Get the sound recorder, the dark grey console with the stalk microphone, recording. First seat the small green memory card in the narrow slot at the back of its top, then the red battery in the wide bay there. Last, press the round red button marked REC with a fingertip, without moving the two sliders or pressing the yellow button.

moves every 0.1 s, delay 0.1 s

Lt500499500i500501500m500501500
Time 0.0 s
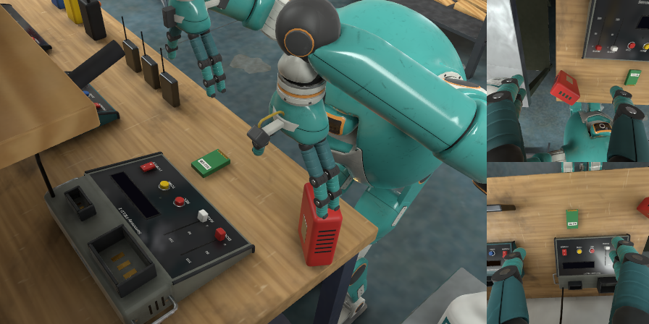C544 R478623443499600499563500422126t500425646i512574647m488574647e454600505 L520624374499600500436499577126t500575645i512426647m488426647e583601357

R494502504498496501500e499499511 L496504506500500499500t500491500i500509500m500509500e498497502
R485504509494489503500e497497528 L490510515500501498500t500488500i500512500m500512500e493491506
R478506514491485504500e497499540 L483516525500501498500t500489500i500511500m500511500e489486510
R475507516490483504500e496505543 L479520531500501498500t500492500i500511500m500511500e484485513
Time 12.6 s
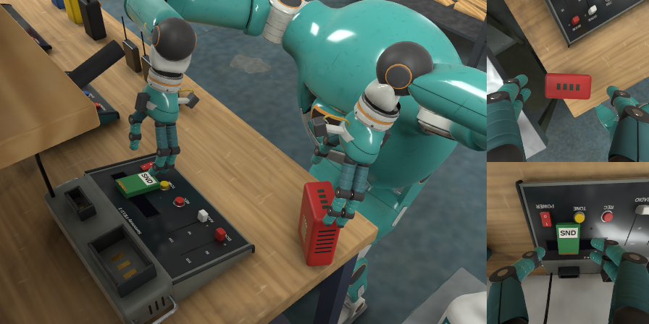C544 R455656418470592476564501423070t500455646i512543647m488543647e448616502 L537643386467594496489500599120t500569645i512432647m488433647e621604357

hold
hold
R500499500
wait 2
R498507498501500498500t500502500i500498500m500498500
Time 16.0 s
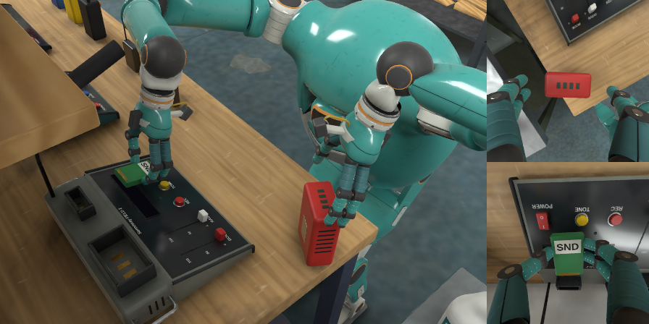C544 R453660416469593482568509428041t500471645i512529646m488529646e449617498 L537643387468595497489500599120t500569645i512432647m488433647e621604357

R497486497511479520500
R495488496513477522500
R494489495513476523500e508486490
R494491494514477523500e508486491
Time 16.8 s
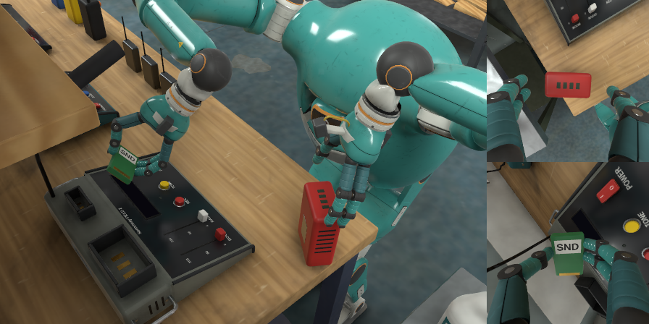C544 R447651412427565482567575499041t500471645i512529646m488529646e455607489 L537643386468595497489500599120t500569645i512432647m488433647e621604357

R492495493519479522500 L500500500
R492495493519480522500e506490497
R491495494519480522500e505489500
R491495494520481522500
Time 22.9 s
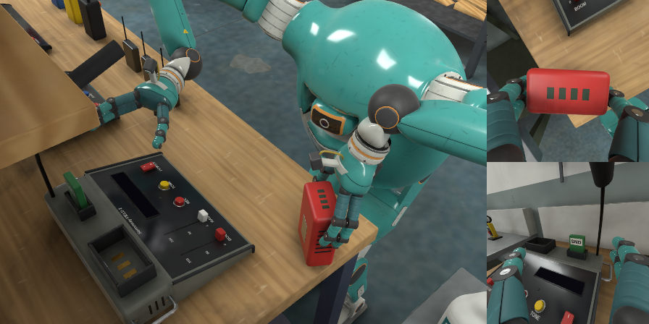C544 R446643422458503409409500542126t500425646i512574646m488574647e453606538 L537660387468595496488500599105t500561646i512439647m488440647e623607356

Lt500493500i500504500m500505500
Lt500495500i500505500m500505500
Li500505500m500505500
Li500505500m500505500
Lt500499500i500505500m500505500
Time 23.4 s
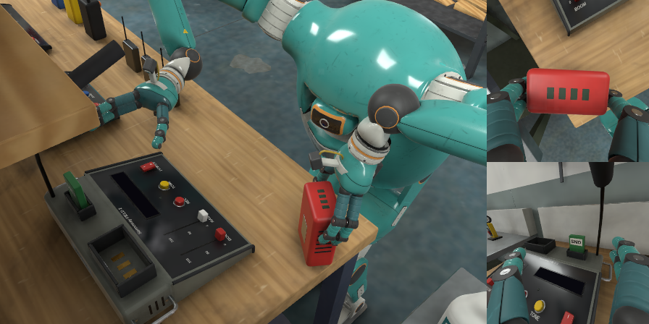C544 R446643422458503409409500542126t500425646i512574646m488574647e453606538 L537660387468595496488500599092t500555646i512447647m488447647e623607356

Lt500498500i500505500m500505500
Lt500497500i500501500m500500501
Lt500496500i500499500m500499500
Li500499500
Lt500501500i500501500
Lt500488500i500512500m500511500
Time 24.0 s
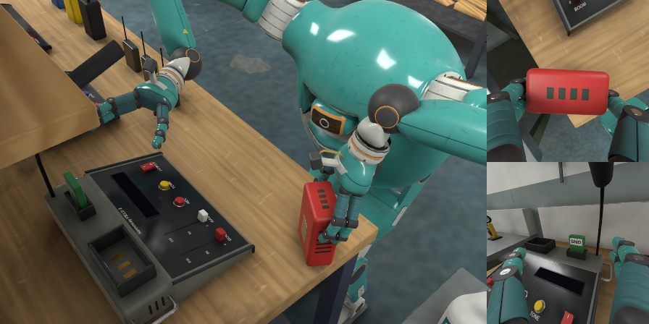C544 R446643422458503409409500542126t500425646i512574646m488574647e453606538 L537660387468595496488500599085t500551646i512449647m488449647e623607356

Lt500474498i500523500m500521500
Lt500464494i500529498m500528498
L500497500
L499487500t500463493i500530497m500529497
L495474499500499501500t500464493
R500500501 L484466496499497502500
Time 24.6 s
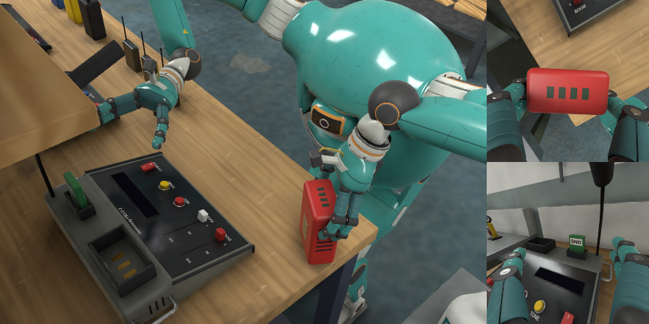C544 R446643422458503409409500542126t500425646i512574646m488574647e453606538 L536655387468595496487500599084t500550646i512449647m488449647e622606356

L473463492498496503500
L464467488499496504500
L459472487499495503500e466484501
R500500500 L456477486499495502500e463484502
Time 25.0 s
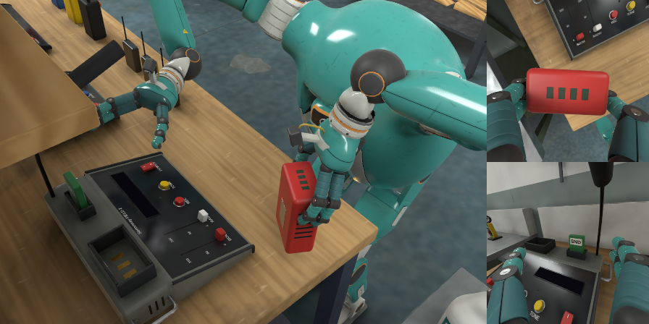C544 R446643422458503409409500542126t500425646i512574646m488574647e453606539 L522642382464593493481500598084t500550645i512449647m488449647e610600356

L455479486500495501500e462487503
L455481485501495500500e460489505
L455482485501495500500e459490507
L455482486501494500500e458492509
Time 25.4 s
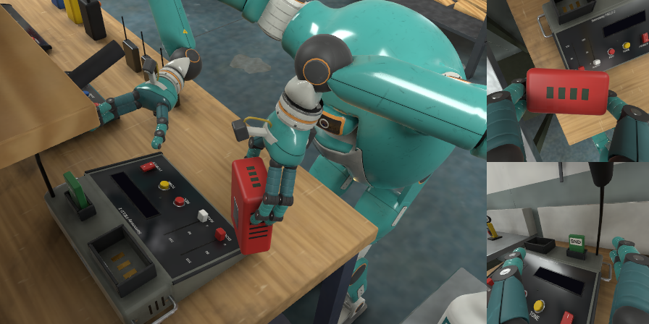C544 R446643422458503409409500542126t500425646i512574646m488574647e453606538 L499633375466593491473499596084t500550645i512449647m488449647e592595358

L454482487502493499500e456493512
L453483487502492499500e454494516
L452483488502491500500e453495520
L452486489501489499500e450497526
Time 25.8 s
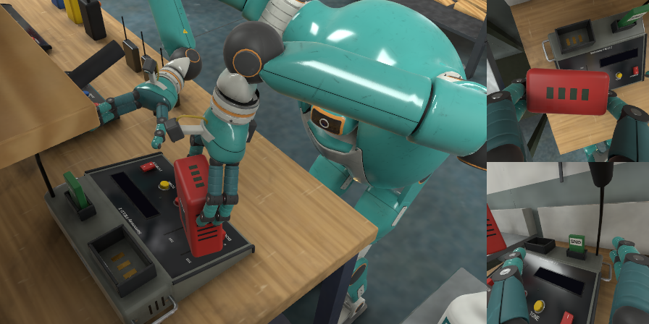C544 R445643422458503409409500542126t500425646i512574646m488574647e453606538 L481628370469595491463496593084t500550645i512449647m488449647e571592365

L452489490501487499500e447500531
L455495492499487499500e449504534
L458501493498487499500e450509538
L465505495497488500500e457512536
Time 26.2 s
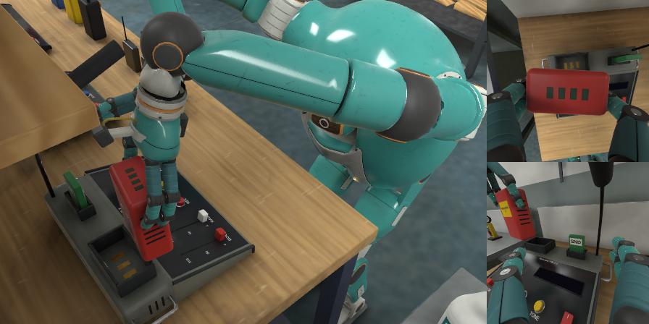C544 R446643422458503409409500542126t500425646i512574646m488574647e453606538 L462626366474595486446497584084t500550645i512449647m488449647e547594380

L472506497496490501500e466512533
L483503498496493501500
L492499499
L498498499
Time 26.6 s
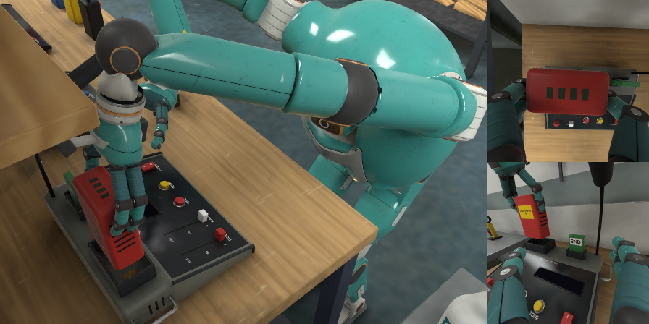C544 R445643422458503409409500542126t500425646i512574646m488574647e453606539 L453629365475595480437500578084t500550645i512449647m488449647e536599391

L500498500
hold
hold
hold
hold
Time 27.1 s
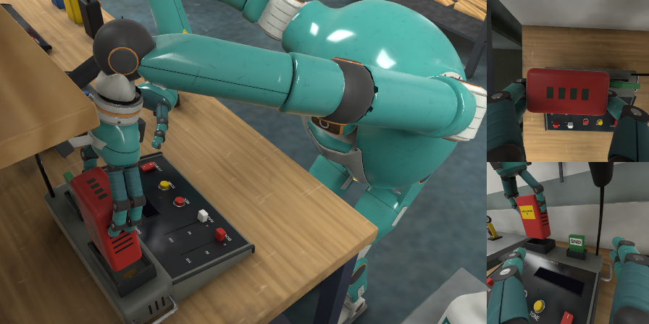C544 R445643422458503409409500542126t500425646i512574646m488574647e453606539 L453629365475595480437500578084t500550645i512449647m488449647e536599391

hold
L501497501
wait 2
L502502501500499501500
L503507501
L503510500499499500500
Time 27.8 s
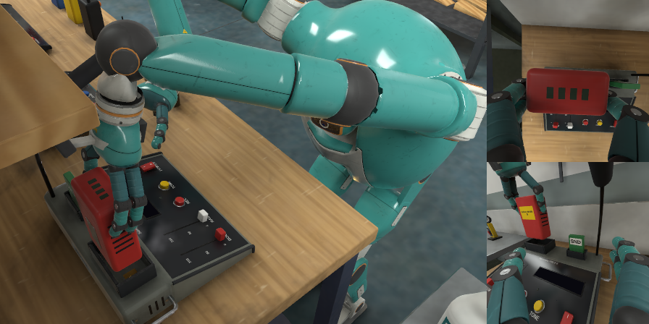C544 R445643422458503409409500542126t500425646i512574646m488574647e453606539 L453631365474594480437499577084t500550645i512449647m488449647e539599388

L502511500
L501511501500500500500
L501511501
L501511501
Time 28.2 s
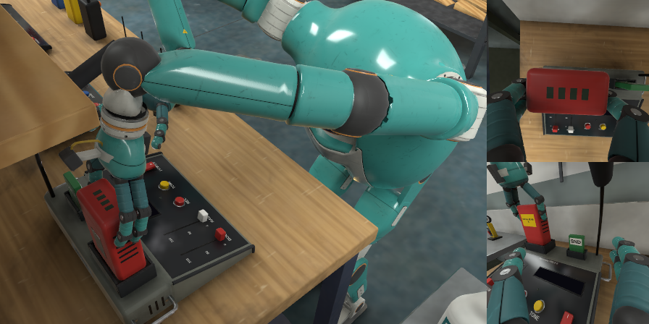C544 R445643422458503409409500542126t500425646i512574646m488574647e453606539 L454637365475594479436500577084t500550645i512449647m488449647e540600385

L501511501
L500510501
L501509500
L501505500
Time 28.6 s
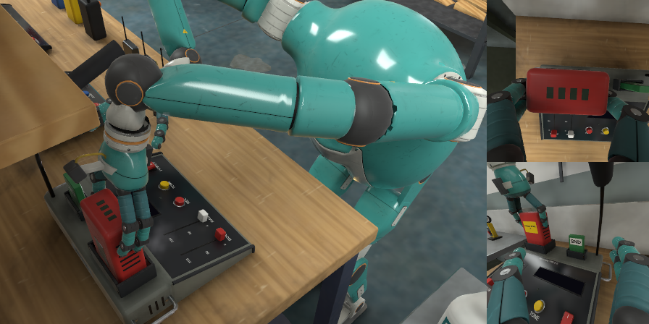C544 R445643422458503409409500542126t500425646i512574646m488574647e453606539 L454642365475594479436500577084t500550645i512449647m488449647e541601382

hold
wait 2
L500502500t500481499i500515500m500515500
Lt500501500i500501500m500500501
Lt500501500i500499500m500499500
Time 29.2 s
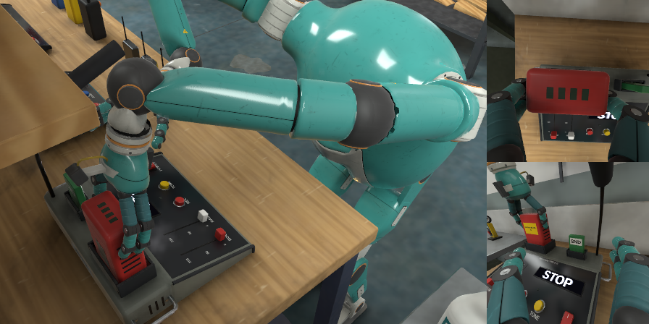C544 R446643422458503409409500542126t500425646i512574646m488574647e453606538 L454642365474594479436500577087t500552645i512448647m488448647e542602382

Lt500502500i500498500m500498500
Lt500503500i500497500m500497500
Lt500509500i500492500m500492500
Lt500510500i500492500m500492500
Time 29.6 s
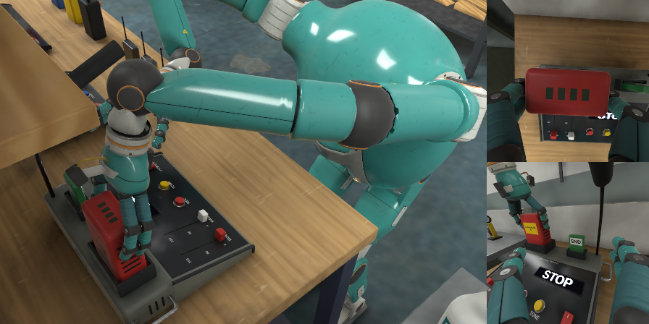C544 R446643422458503409409500542126t500425646i512574646m488574647e453606538 L454643365475594479436500577095t500556645i512444647m488444647e541602382

Lt500506500i500496500m500496500
hold
hold
hold
hold
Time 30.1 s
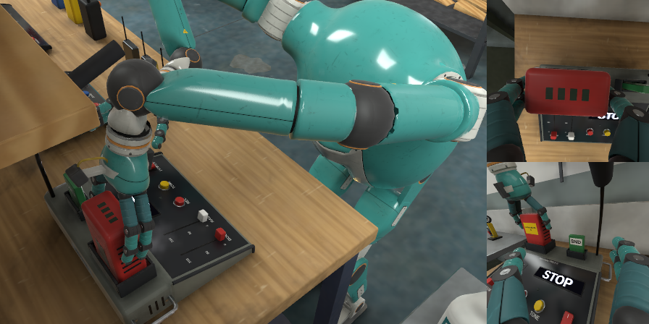C544 R446643422458503409409500542126t500425646i512574646m488574647e453606538 L454643365475594479436500577105t500562645i512440647m488440647e541602382

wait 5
L504487503t500503500i500497500m500497500
L510476508500501500500
L524475515500505497500i500497500
L536483521500510492500
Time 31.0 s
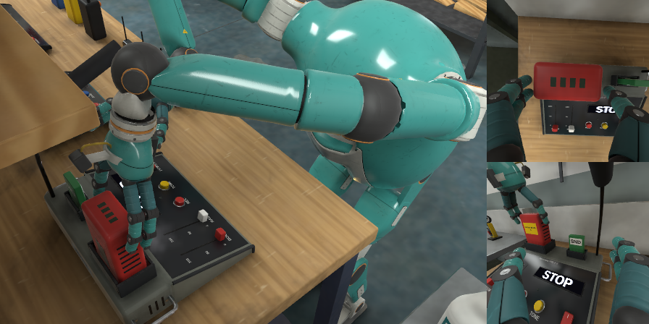C544 R446643422458503409409500542126t500425646i512574646m488574647e453606539 L459635368475595479439501579110t500564645i512437647m488437647e546597380

L542494526498511490500e526481489
L541506529494508490500
L536520530490505494500
L528532530488503498500
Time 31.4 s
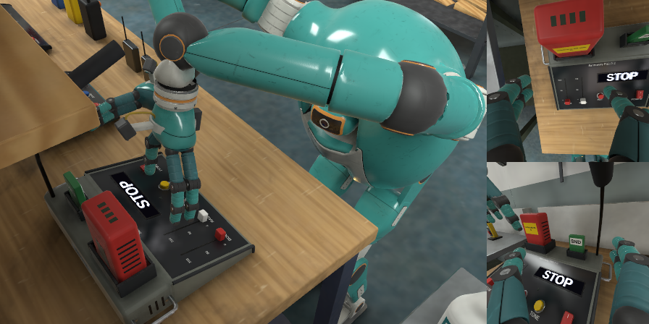C544 R446643422458503409409500542126t500425646i512574646m488574647e453606539 L476637380484595473450516585111t500565645i512437647m488437647e557590376

L519539529488502501500
L512541528488501504500
L505534524491500505500
L502525518495499505500e491499508
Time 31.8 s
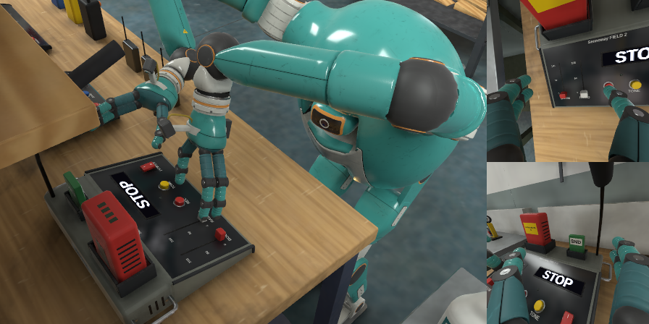C544 R446643422458503409409500542126t500425646i512574646m488574647e453606539 L482655393478587456449528582111t500565645i512437647m488437647e556590377

L500515511
L500506504499500501500
hold
hold
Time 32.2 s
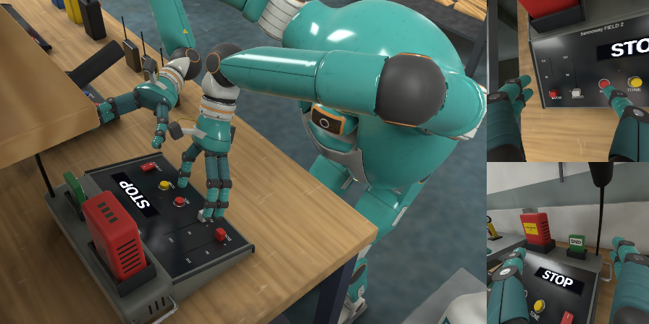C544 R446643422458503409409500542126t500425646i512574646m488574647e453606538 L482657394476586455449528581111t500565645i512437647m488437647e554589379

L500500500
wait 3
L498506500
L497512499
L497515498
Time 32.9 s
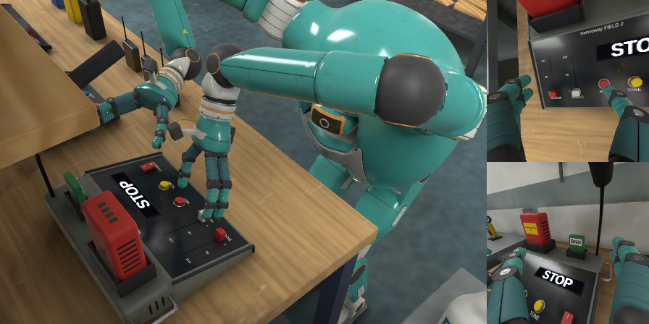C544 R446643422458503409409500542126t500425646i512574646m488574647e453606538 L481660394476586455449528581111t500565645i512437647m488437647e553591378

L497514498
L497513498
L498512498
L499508499
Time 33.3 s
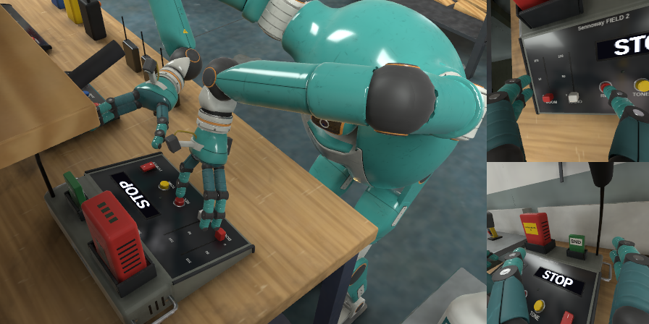C544 R446643422458503409409500542126t500425646i512574646m488574647e453606538 L480665393477586455449528581111t500565645i512437647m488437647e551594378

hold
L500502500500500500500
hold
L500500500t500504500i500496500m500496500
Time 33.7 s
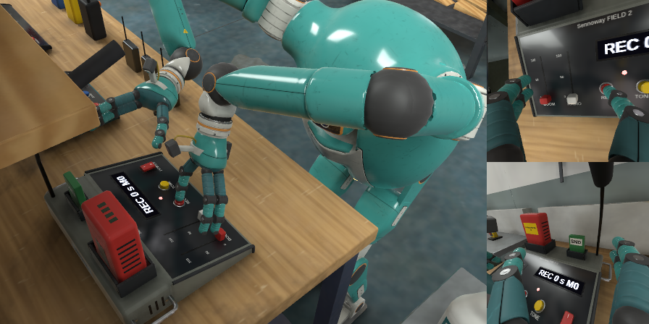C544 R446643422458503409409500542126t500425646i512574646m488574647e453606538 L480666394476586456448527581110t500564646i512437647m488437647e551594377

L503489502t500512500i500489500m500489500
L507477506t500513499
L515469512
L522466518t500501500
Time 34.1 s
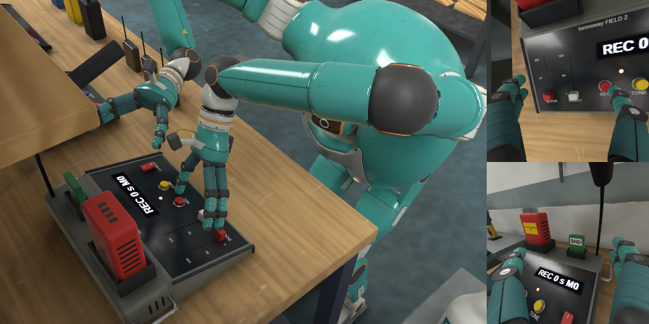C544 R446643422458503409409500542126t500425646i512574646m488574647e453606538 L483658396476586455449528581126t500577645i512426647m488426647e554590378

L526469522e513486502
L527474523e511490501
L524480519
L519485515e505494502
